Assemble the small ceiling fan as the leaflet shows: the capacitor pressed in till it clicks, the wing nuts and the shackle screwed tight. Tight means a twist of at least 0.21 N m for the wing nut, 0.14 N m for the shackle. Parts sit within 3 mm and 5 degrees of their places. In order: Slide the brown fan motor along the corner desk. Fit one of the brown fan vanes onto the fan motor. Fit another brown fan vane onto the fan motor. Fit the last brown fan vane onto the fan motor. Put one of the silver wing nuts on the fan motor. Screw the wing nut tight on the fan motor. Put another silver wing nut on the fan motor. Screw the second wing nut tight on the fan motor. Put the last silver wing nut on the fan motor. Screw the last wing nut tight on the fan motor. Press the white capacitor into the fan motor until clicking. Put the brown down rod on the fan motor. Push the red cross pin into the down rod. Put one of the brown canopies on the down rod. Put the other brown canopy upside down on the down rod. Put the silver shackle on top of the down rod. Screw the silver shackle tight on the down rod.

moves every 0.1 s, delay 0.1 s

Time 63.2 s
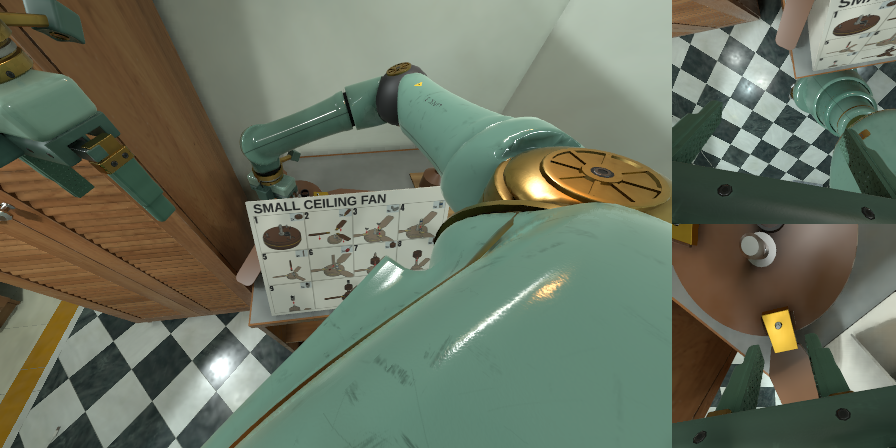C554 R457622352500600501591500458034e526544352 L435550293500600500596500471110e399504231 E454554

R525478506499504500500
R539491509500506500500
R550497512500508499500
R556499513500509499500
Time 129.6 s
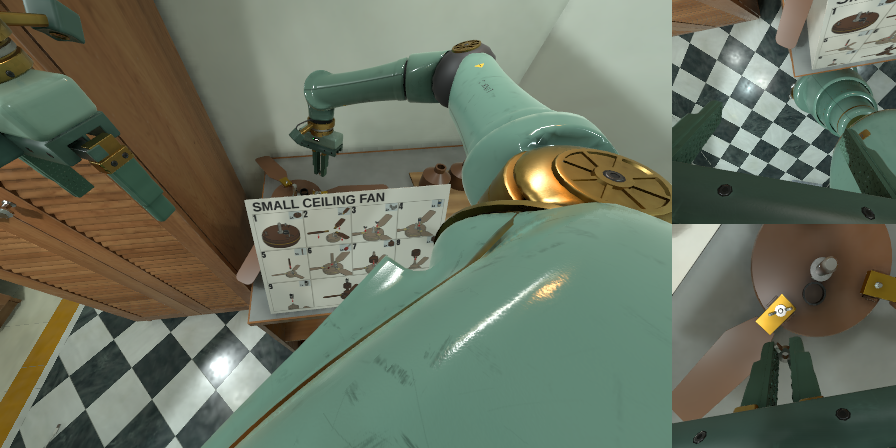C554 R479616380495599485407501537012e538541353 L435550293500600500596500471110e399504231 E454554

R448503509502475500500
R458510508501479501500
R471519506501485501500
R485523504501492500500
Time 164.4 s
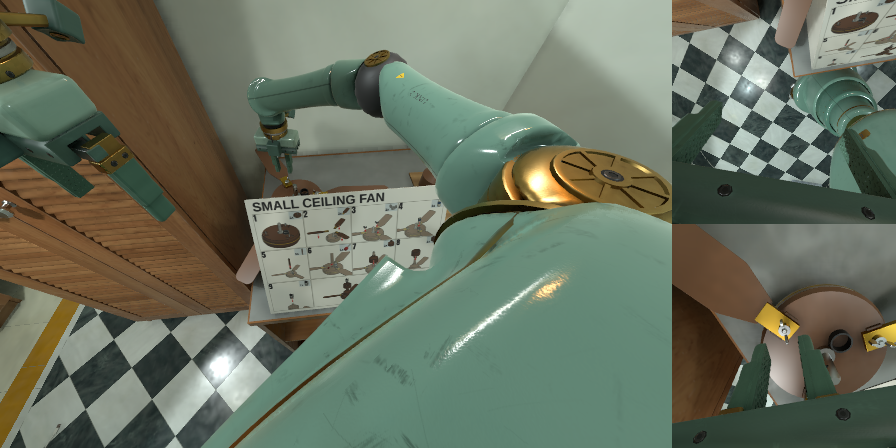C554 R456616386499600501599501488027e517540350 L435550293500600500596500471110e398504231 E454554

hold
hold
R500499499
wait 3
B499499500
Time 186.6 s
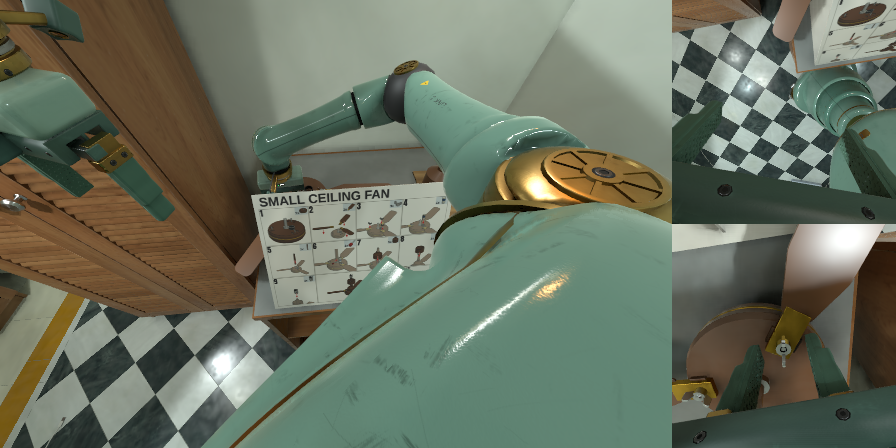C554 R461628360500600504400500491040e528546352 L435550293500600500596500471110e399504231 E454554

R500499500497507499460
hold
hold
hold
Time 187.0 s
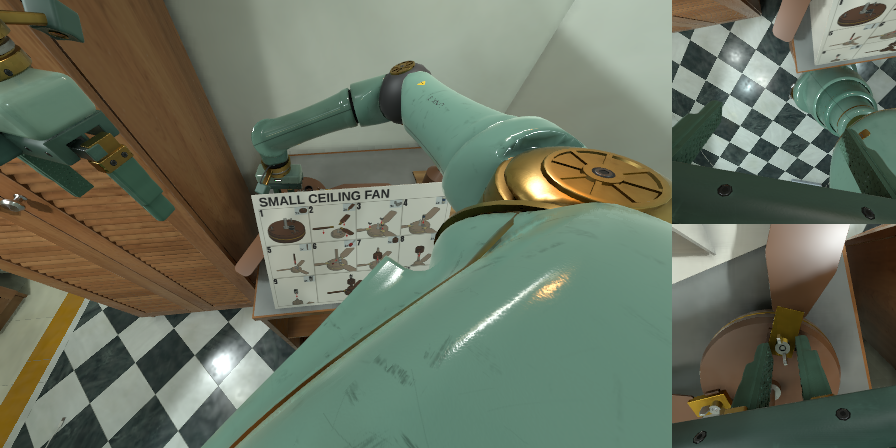C554 R461628360501600500400501502002e527546352 L435550293500600500596500471110e399504231 E454554

hold
hold
R500500500500513501500
R501500500500528501500
R501499500500541500500
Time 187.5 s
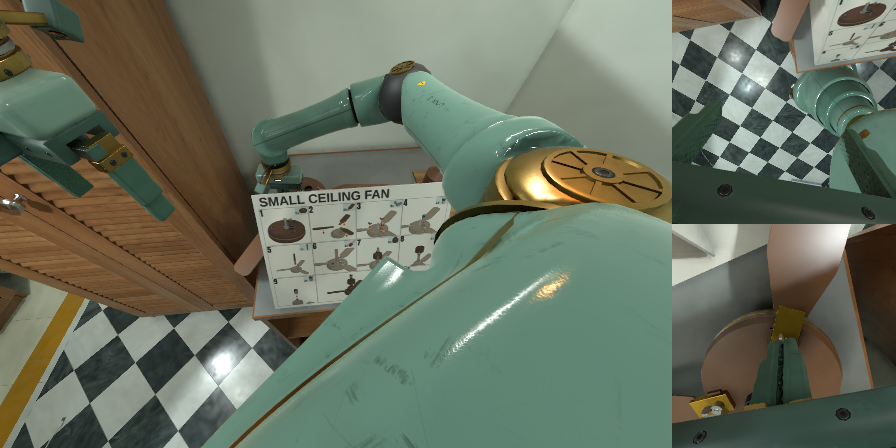C554 R461628360500600500401500515002e527546352 L435550293500600500596500471110e399504231 E454554

R501499500500549499500e496491500
R501499500500553499500
R501499500500555500500
R501500500500555500500
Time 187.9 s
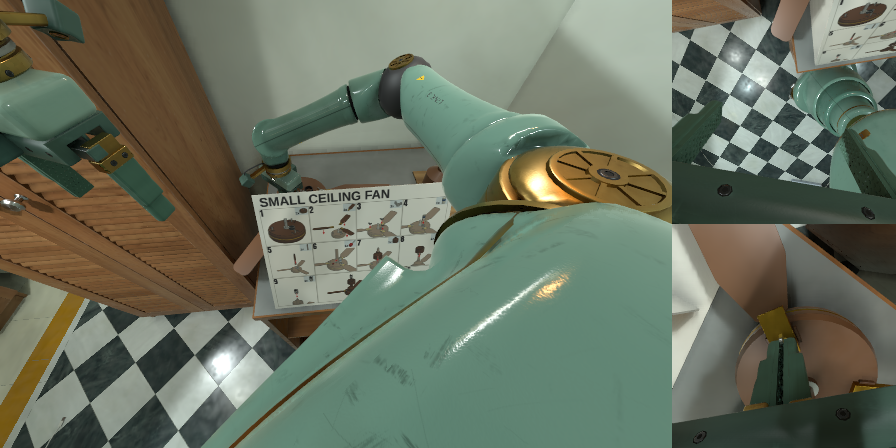C554 R461629360500600500436500577002e526543352 L435550293500600500596500471110e399504231 E454554

R502500500500554499500e496491500
R502500500500554499500
R502500500500555499500
R502500500500555500500
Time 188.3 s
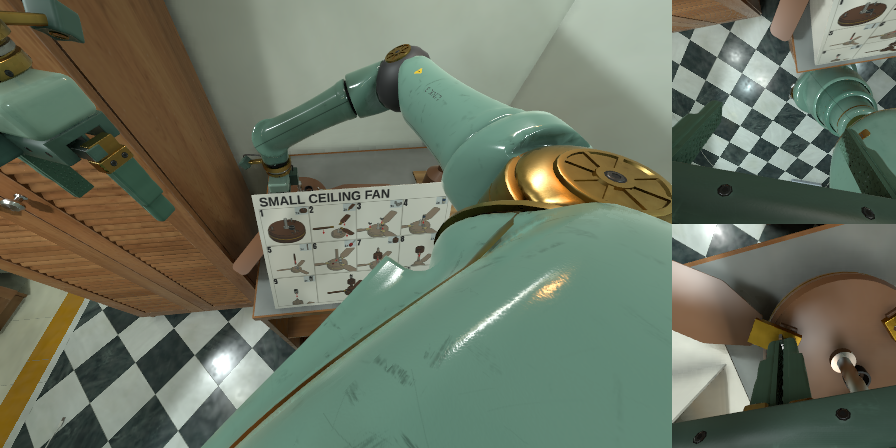C554 R461628360500600500511500599002e525540352 L435550293500600500596500471110e399504231 E454554

R502500500500554500500e495490499
R502500499500554499500
R502500499500555499500
R502500499500555500500e501501501
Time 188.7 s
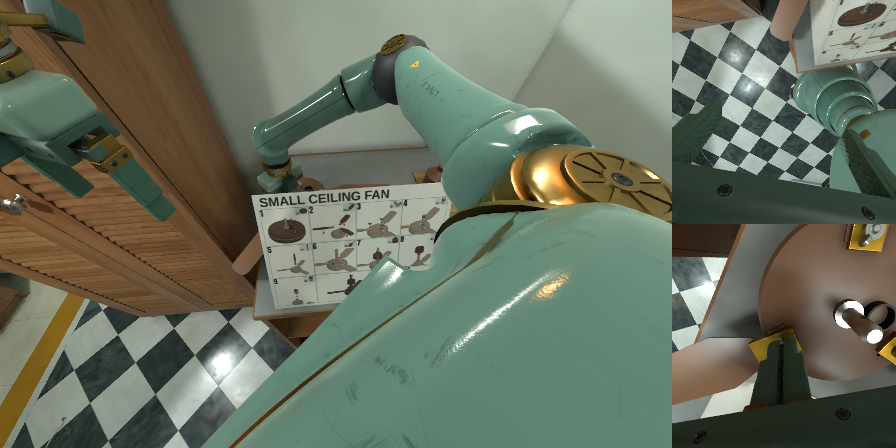C554 R460629360500600500580500560002e522536352 L435550293500600500596500471110e399504231 E454554

R502500498499554500500
R502500498499554500500e501501500
R501500498500554500500
R501500498500555500500
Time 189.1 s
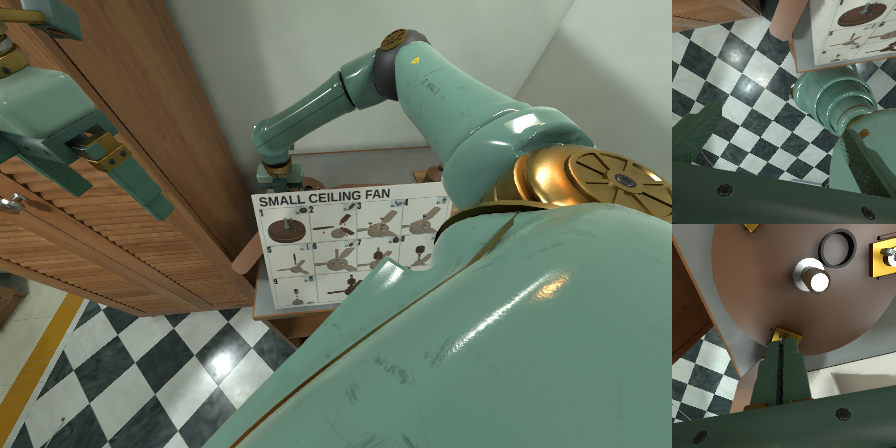C554 R460629360499600500599501484002e523536352 L435550293500600500596500471110e399504231 E454554

R501500498499553500500
R501500498499545500500
R501500499500535500500
R501500499500520500500
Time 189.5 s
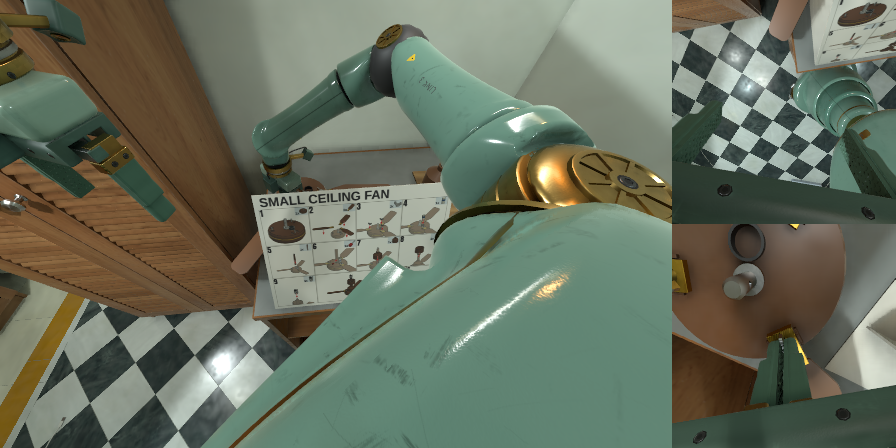C554 R460629360499600500564501423002e521534351 L435550293500600500596500471110e399504231 E454554

hold
R501500499499501500500
hold
hold
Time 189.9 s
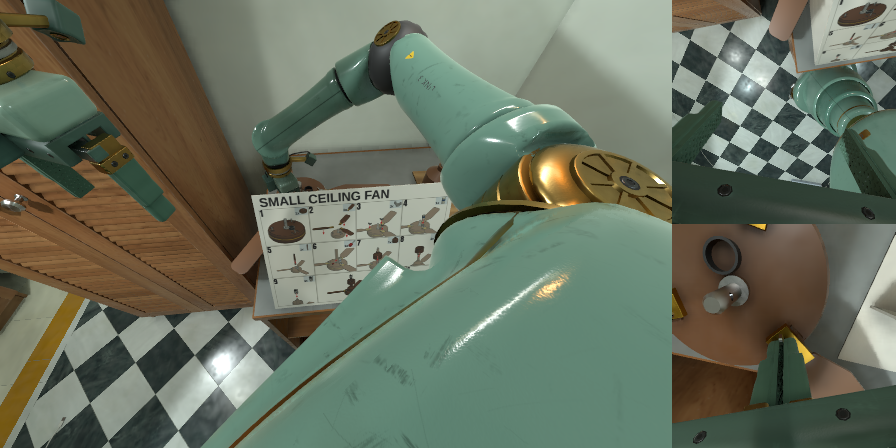C554 R460629360500600500555500416002e521533351 L435550293500600500596500471110e399504231 E454554

R501500499500500500538
hold
hold
hold
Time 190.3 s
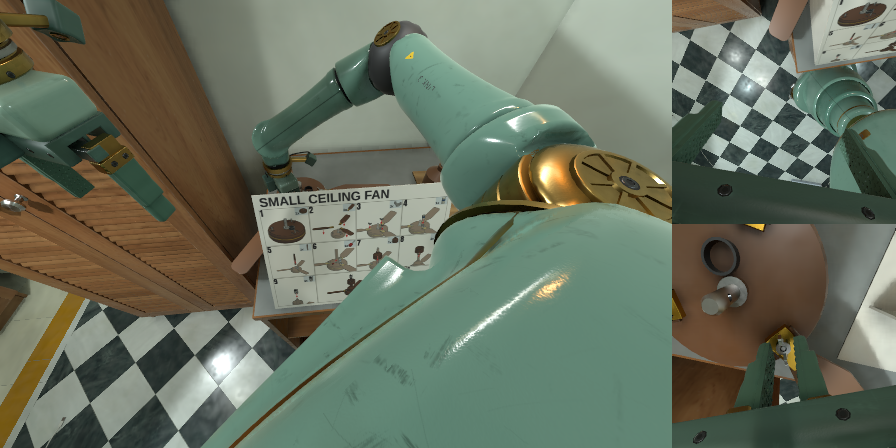C554 R461629360500600500555500416041e521533351 L435550293500600500596500471110e398504231 E454554

R500499500500497500500
R500499500500486500500
R500499499500472500500
R500499499500458500500
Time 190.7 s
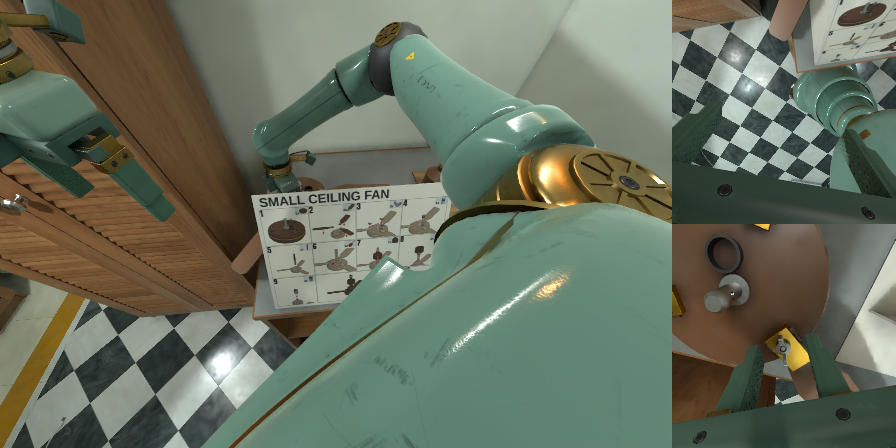C554 R461629360500600500566500425040e521535352 L435550293500600500596500471110e399504231 E454554

R501500499500448500500
R500500500500444500500
R500500500500444500500
R500499500500444500500e503506501
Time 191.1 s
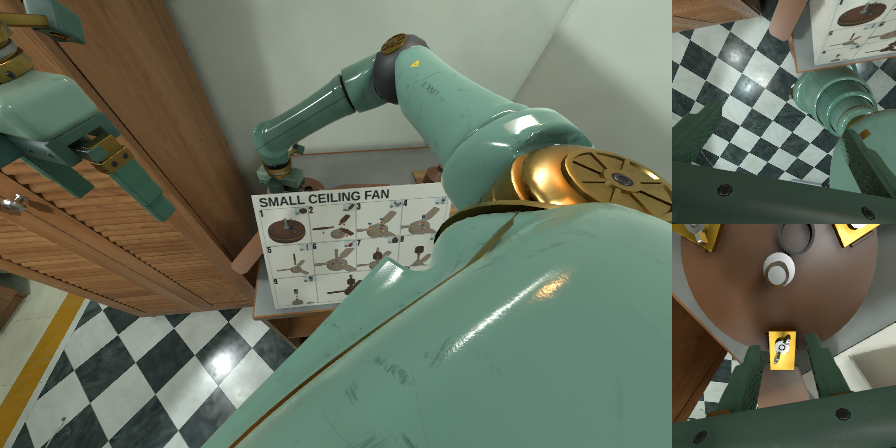C554 R460629360500600500600500491040e524539352 L435550293500600500596500471110e398504231 E454554

R500499500500443500500
R500499500500443500500
R500499499500444500500
R501500499500444500500
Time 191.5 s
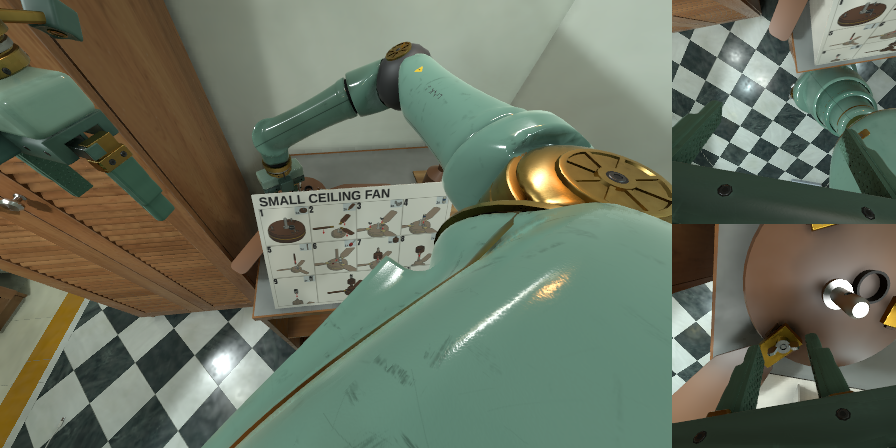C554 R461628360500600500573500568040e526542352 L435549293500600500596500471110e399503231 E454554

R500500499500443500500e501506500
R500500499500443500500
R500500499500444500500
R501500500500444500500
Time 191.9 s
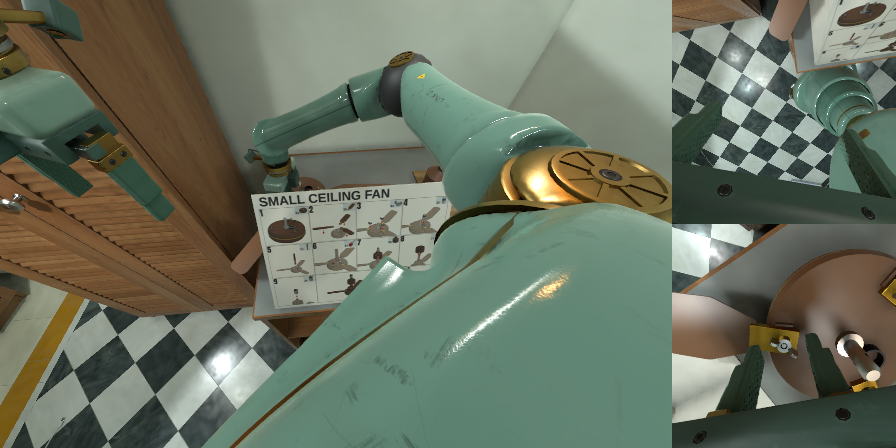C554 R461628360500600499498501600040e527545352 L435549293500600500596500471110e399503231 E454554

R500500500500444500500
R500500500500443500500e501504499
R500500499500443500500
R500499499500443500500
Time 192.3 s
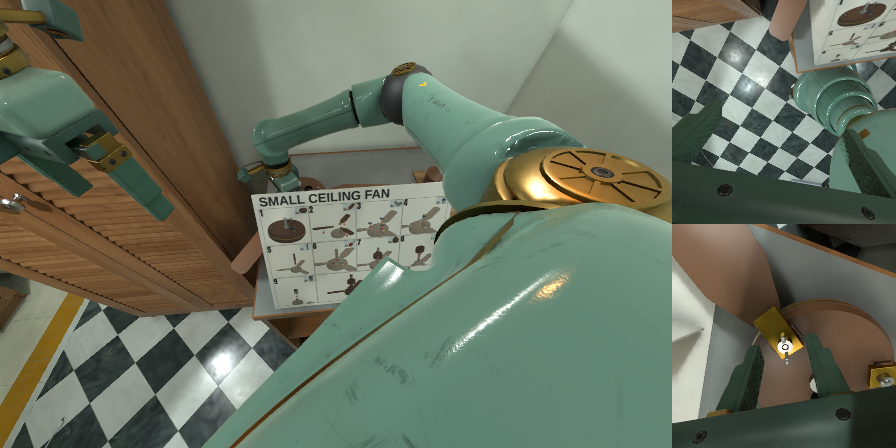C554 R461629360501600500425501566040e528547352 L435550293500600500596500471110e399504231 E454554

R501500500500444500500
R500500501500444501500
R500500500500444501500
R500499499501444500500e502503500
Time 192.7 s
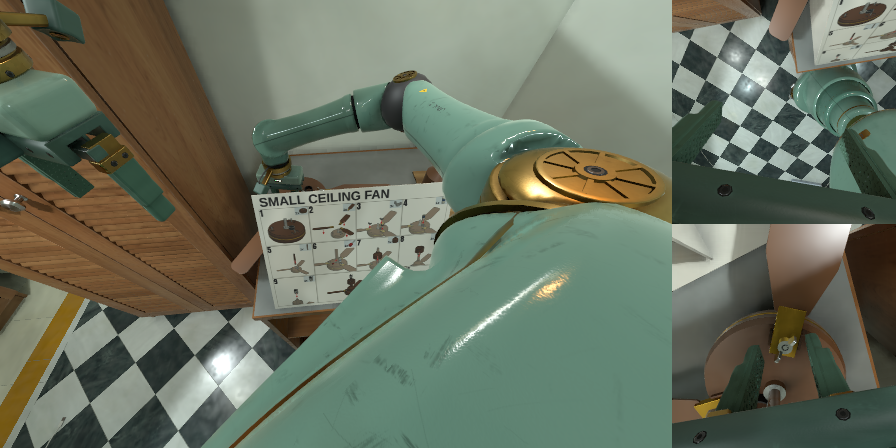C554 R461629360500600500401500488040e529551352 L435550293500600500596500471110e399504231 E454554

R500499499501443500500
R499499500500443500500
R500500500499444500500
R500500500500444500500
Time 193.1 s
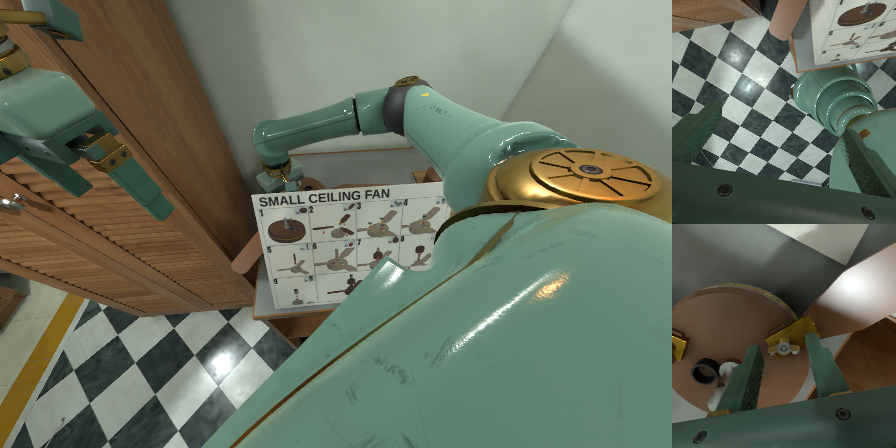C554 R461628360500600500443501418040e529553351 L435549293500600500596500471110e399504231 E454554

R500500500500445500500e502503499
R500499500500452500500
R500500499500463500460
R501500499500480500500
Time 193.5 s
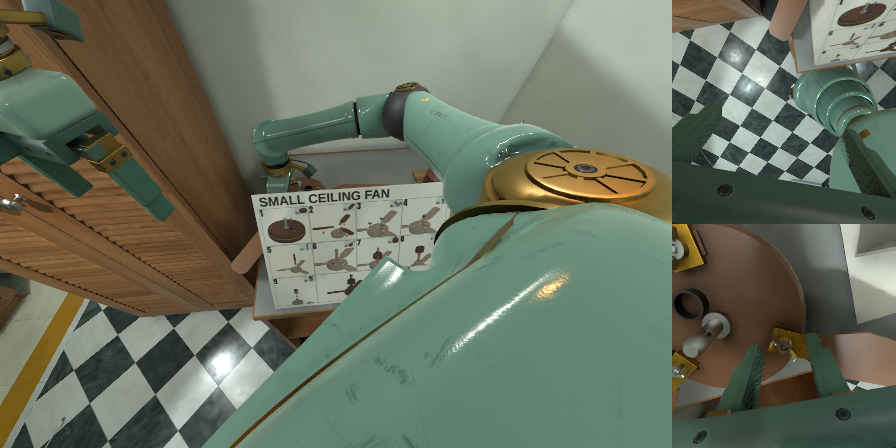C554 R460628360500600500514500401040e530554351 L435550293500600500596500471110e399504231 E454554

R501499500500493501500
hold
R500499500500503500500
R500499500500515500500
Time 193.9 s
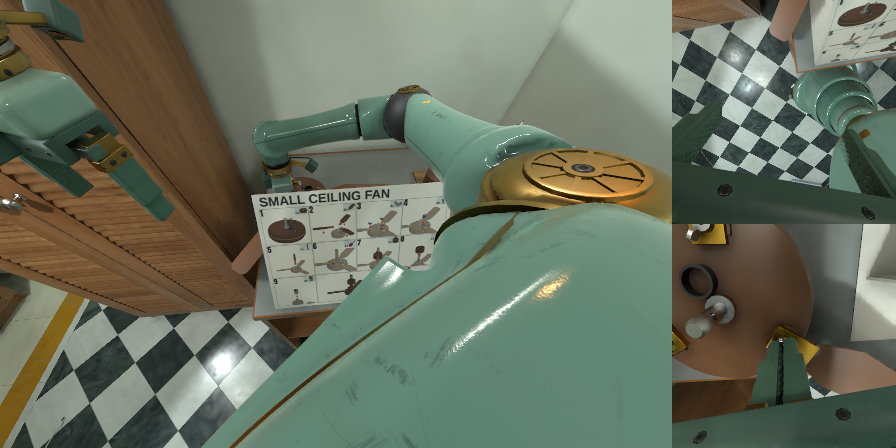C554 R460629360500600500525500403002e530555351 L435550293500600500596500471110e399504231 E454554

R500499499500528500500
R500499499500542500500
R500499499500552500500e499493501
R500499499500556500500
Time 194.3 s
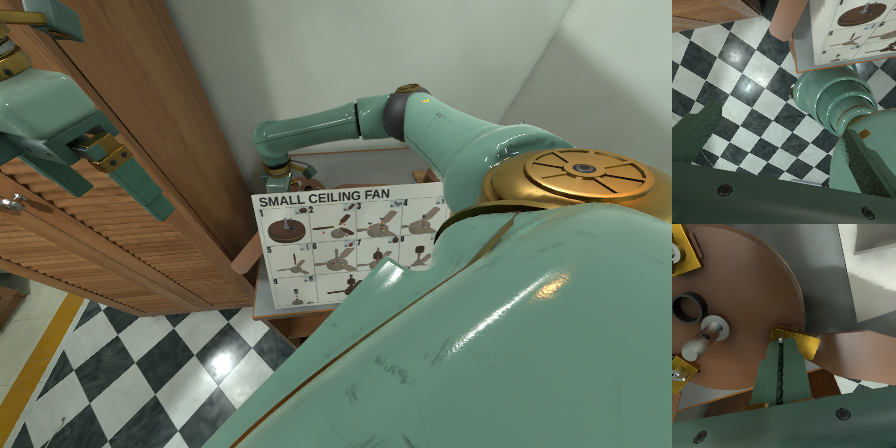C554 R461629360500600500477500403002e530553351 L435550293500600500596500471110e399504231 E454554

R501499499500557500500
R501499500500557500500
R501499500500557500500e499493501
R501499500500557500500
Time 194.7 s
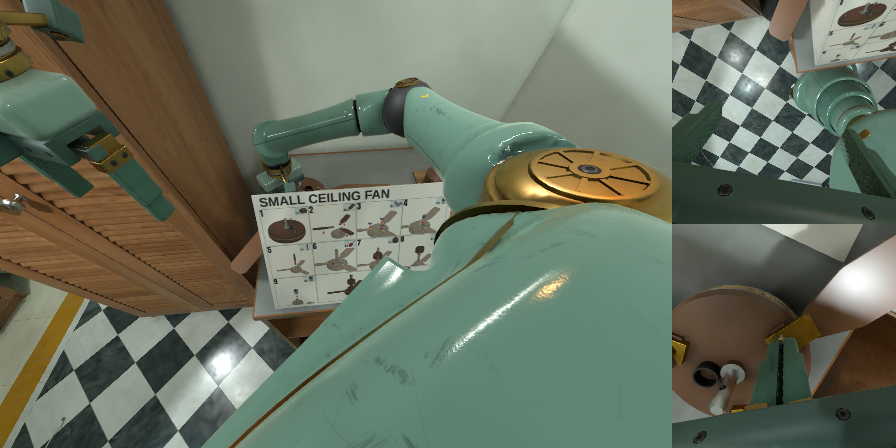C554 R461629360500600500412500452002e529551352 L435550293500600500596500471110e399504231 E454554

R501499500500557500500
R501499500500557499500
R501499500500556499500e496491501
R501499500500557500500
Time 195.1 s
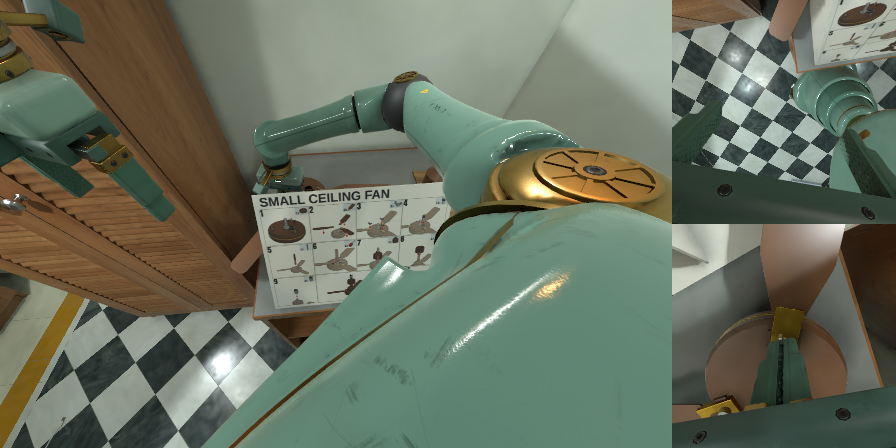C554 R461629360500600500406500533002e528548352 L435550293500600500596500471110e399504231 E454554

R501499500500557500500
R502499500500557500500
R501499500500557500500
R501499499500557500500e496491501
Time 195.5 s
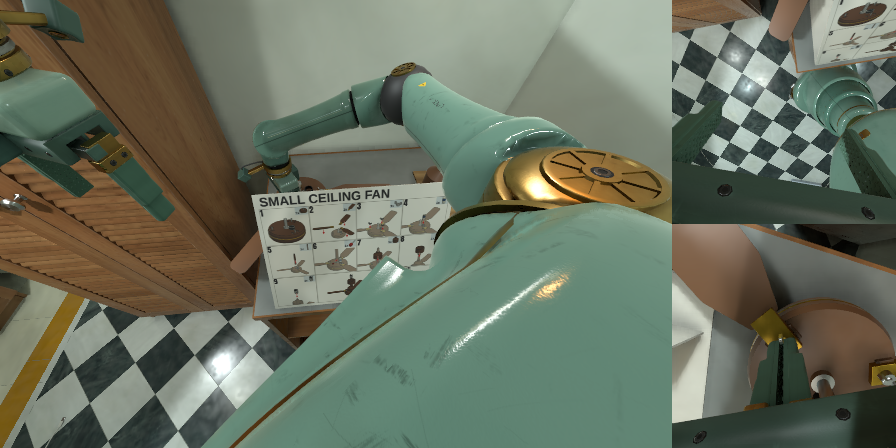C554 R461629360500600500462500593002e528546352 L435550293500600500596500471110e399504231 E454554

R501499499500557500500
R502499499499557500500
R502499499499557500500
R502499499500557500500
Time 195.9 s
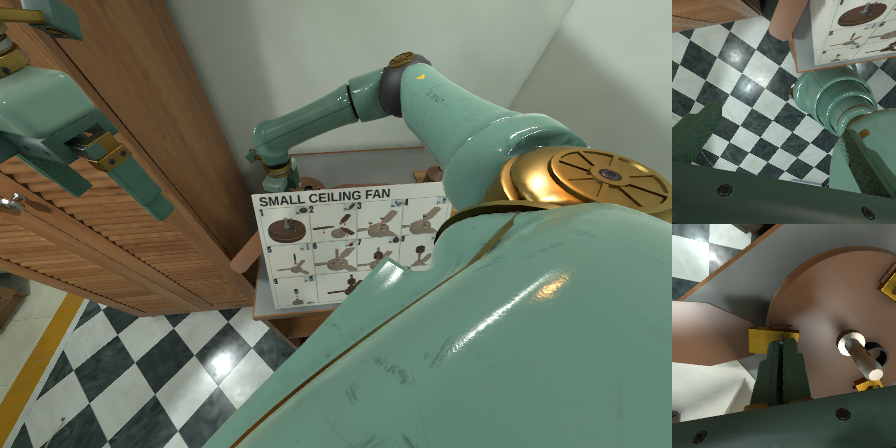C554 R461629360500600499544501590002e526543352 L435549293500600500596500471110e399503231 E454554

R502499499500557500500e495491500
R502499499500557500500
R502499499500556500500
R501499499500557499500
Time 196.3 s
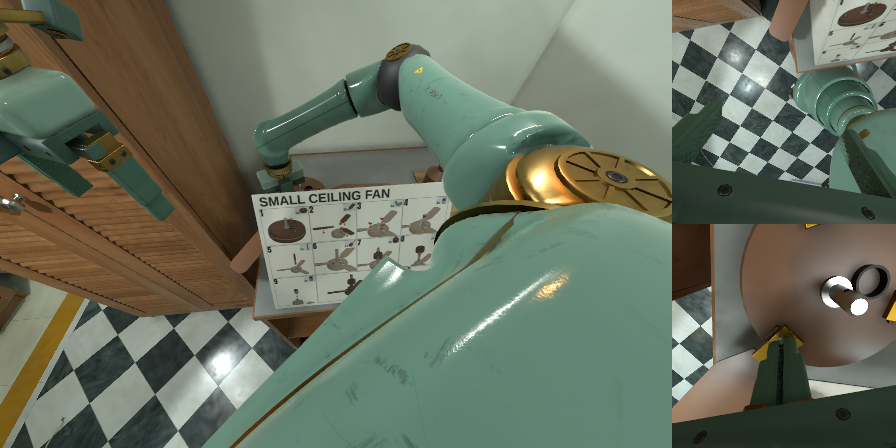C554 R461629360499600500596501527002e525539352 L435550293500600500596500471110e399504231 E454554

R501499499500557499500e493488498
R501499499500557500500
R501499499500555500500
R501499500500547500500
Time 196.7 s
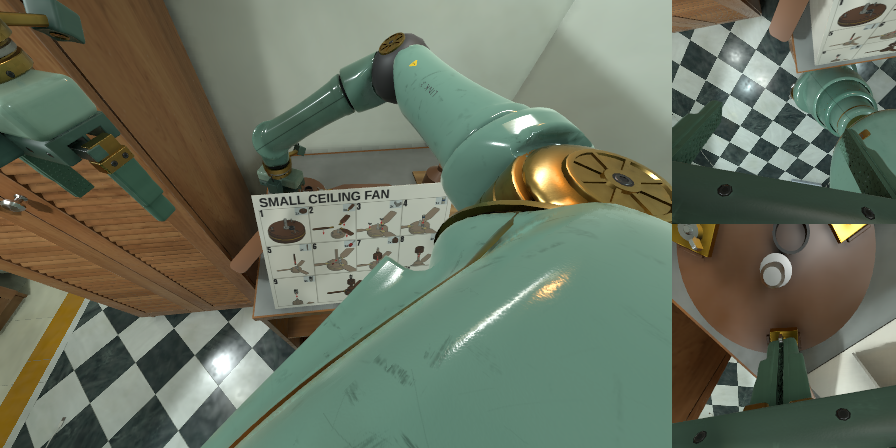C554 R460629360500600500584500446002e522536352 L435550293500600500596500471110e399504231 E454554

R501499500500537500500
R501499500500521500500
hold
R501499500500501500500
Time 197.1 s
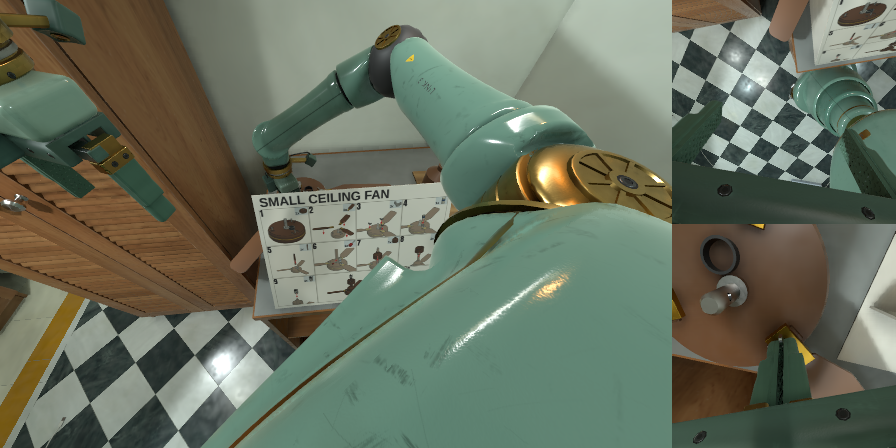C554 R460629360500600500553500415002e521535351 L435550293500600500596500471110e399504231 E454554

hold
R501499500500500500538
hold
hold
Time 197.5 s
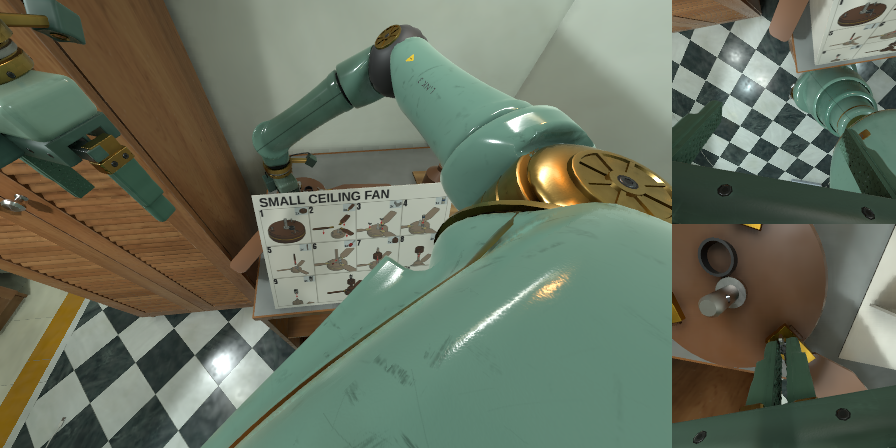C554 R461629360500600500553500415038e521534351 L435550293500600500596500471110e398504231 E454554

hold
R500499499500497500500
R500499499500486500500
R501500499500472500500
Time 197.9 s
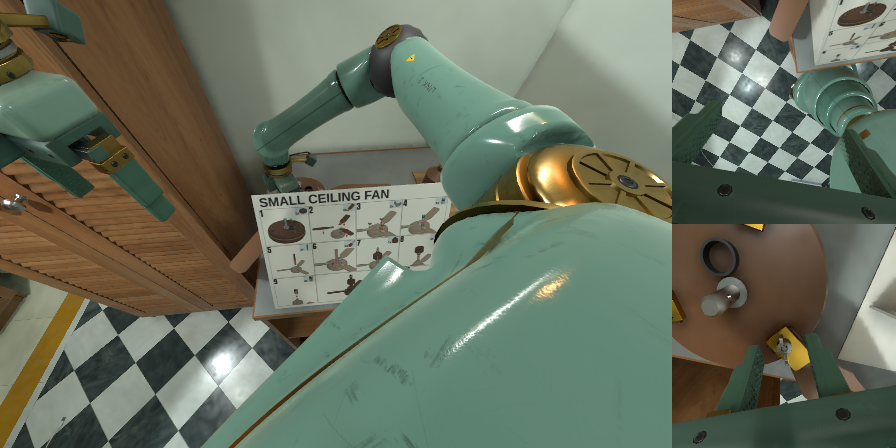C554 R461629360500600500560500420040e521535352 L435550293500600500596500471110e399504231 E454554

R501500499500458500500
R499499500500448500500e504506501
R499499500500444500500
R499499500500444500500
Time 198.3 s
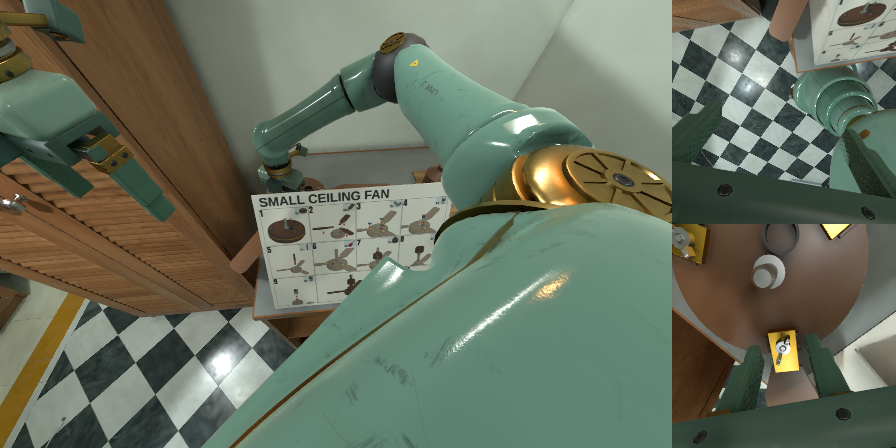C554 R460629360500600500598500479040e523537352 L435550293500600500596500471110e399504231 E454554

R500500500500444500500
R501500500500443500500
R501500500500444500500e503506500
R500500500500444500500
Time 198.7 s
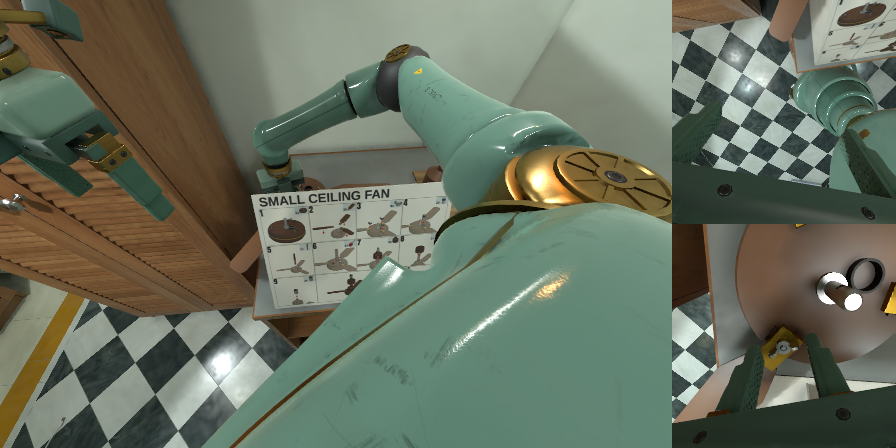C554 R461629360500600500582500558040e525541352 L435550293500600500596500471110e399504231 E454554

R500500499500443500500
R501499499500443500500
R501499499500444500500
R500500499500444500500e502505500
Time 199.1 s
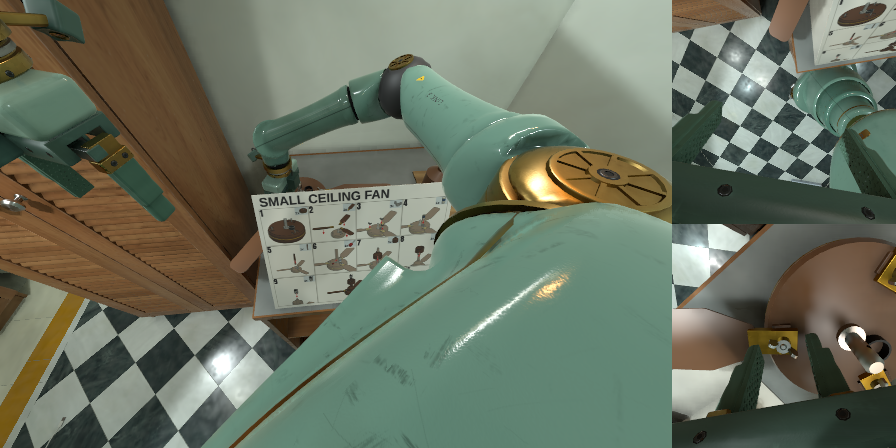C554 R461629360500600499511500599040e527545352 L435550293500600500596500471110e398504231 E454554

R500500499500444500500
R500499500500444500500
R501499500500443500500
R501499499500443500500
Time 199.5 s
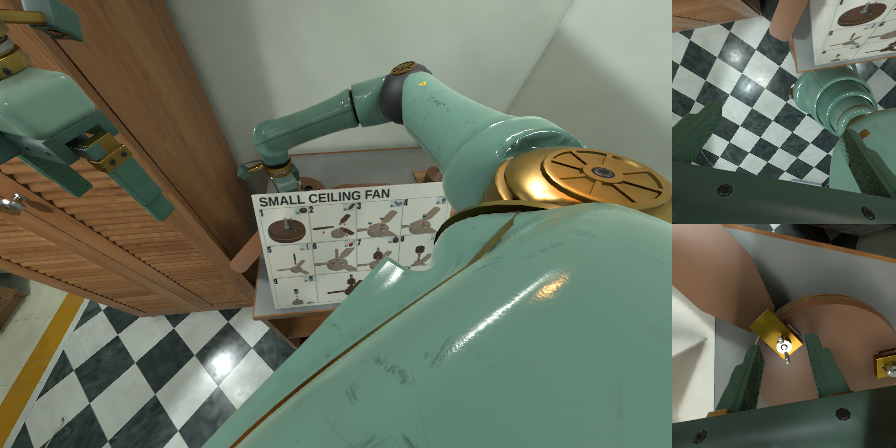C554 R461629360501600500434501575040e528547352 L435549293500600500596500471110e399504231 E454554

R500499499500444500500e503503499
R500500499500444500500
R500499500500443501500
R500500500500443501500
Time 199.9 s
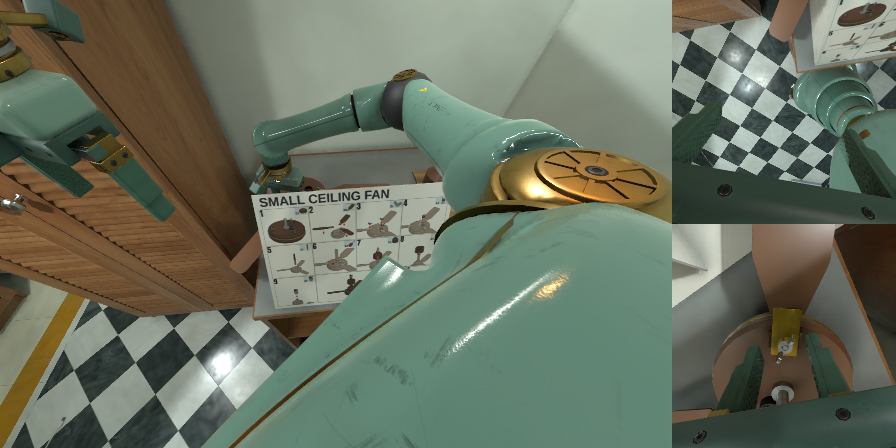C554 R461629360501600500400501501040e529550352 L435550293500600500596500471110e399504231 E454554

R500500500500443500500
R500500500501444500500e501503500
R500500500500444501500
R500499500500443500500
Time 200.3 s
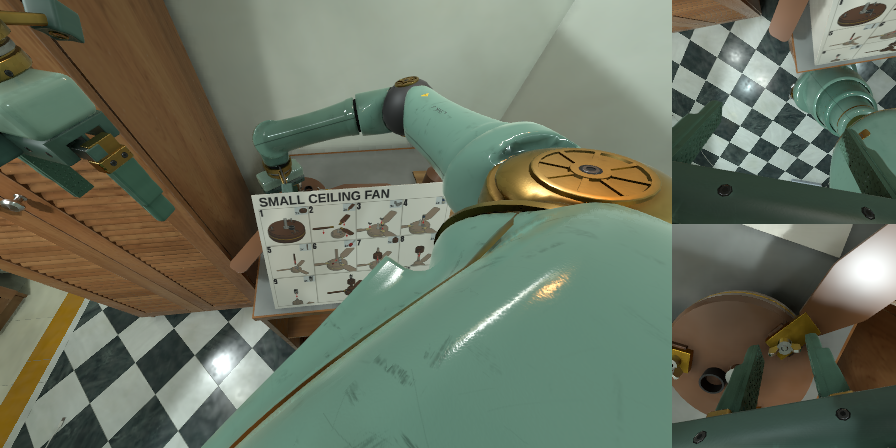C554 R461629360500600500432500427040e530552352 L435550293500600500596500471110e399504231 E454554

R500500500500443500500
R500500500500445500500
R500500500500453500500
R500500499500464500460e499500500
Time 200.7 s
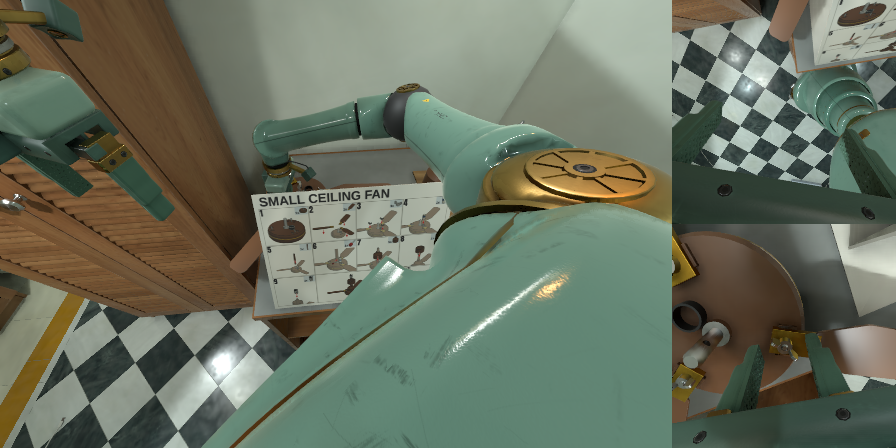C554 R461629360500600500504500400040e530555351 L435550293500600500596500471110e399504231 E454554

R500500499500479500500
hold
hold
R500500500500503500500
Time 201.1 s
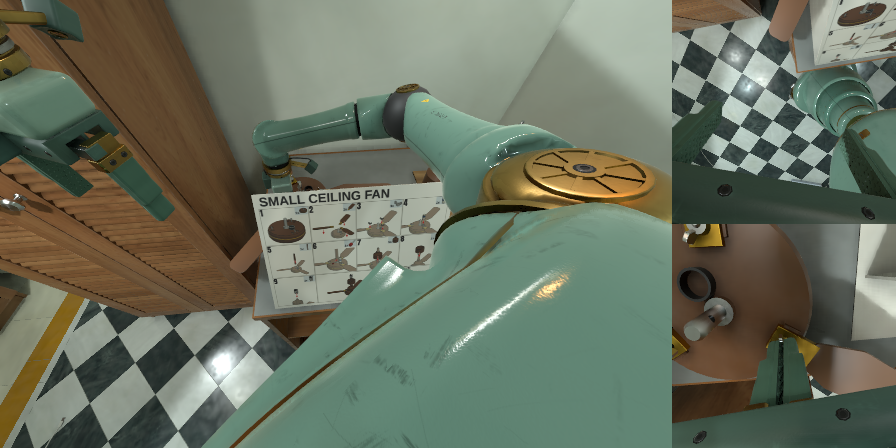C554 R461629360500600500523500403002e530554351 L435550293500600500596500471110e399504231 E454554

R500500500500514500500
R500500500500527501500
R500499500500541501500
R500499500500550500500
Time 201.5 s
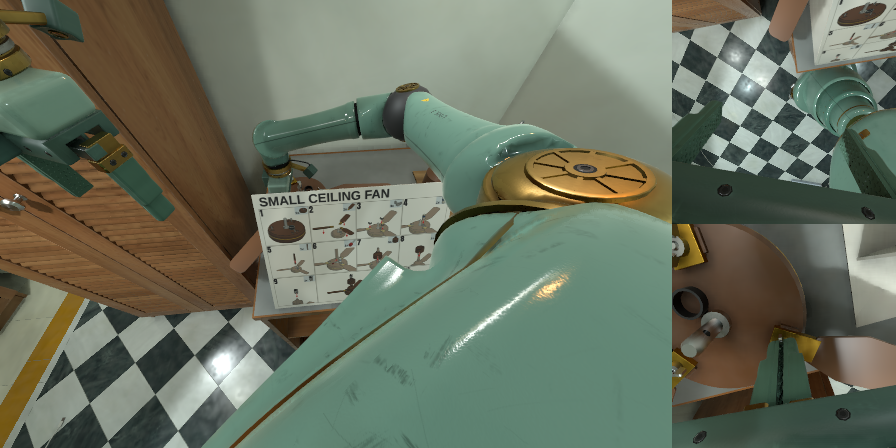C554 R461629360500600500486500401002e530554351 L435550293500600500596500471110e399504231 E454554

R500500500500554500500
R501500500500555500500
R501500500500555500500e498492501
R501499500500555500500
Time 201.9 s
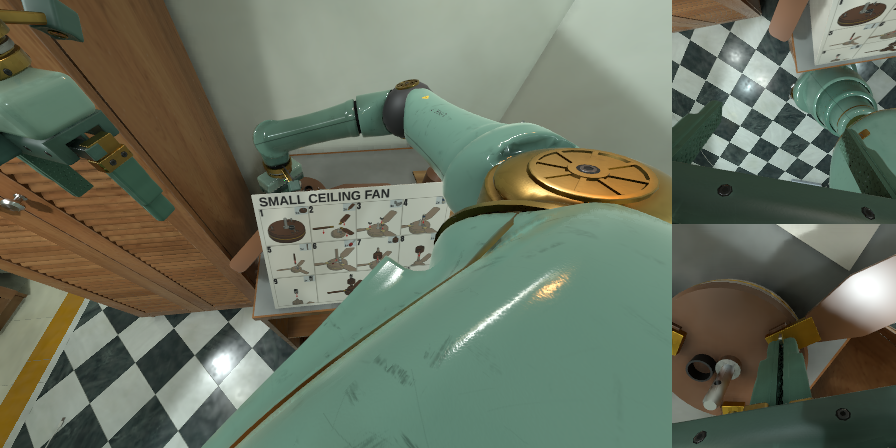C554 R461629360500600500419500442002e530552352 L435550293500600500596500471110e399504231 E454554

R500499500500556499500
R500499500500556499500
R500499500500555500500
R501499500500555500500
